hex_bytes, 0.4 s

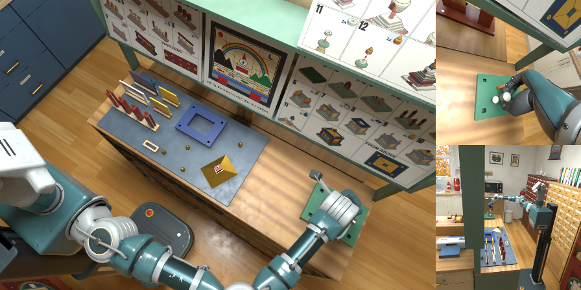R 321 897 161, -12 99 -7, 88 14 45, 18, tips 15 30 124, 24 62 125, 6 62 125, -10 43 58, -22 42 52. Base. Camera 1027, -4 92 39, 100 5 0

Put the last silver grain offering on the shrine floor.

8048007FF800800800F7480080080080080080080080080080080080080080080080B683800
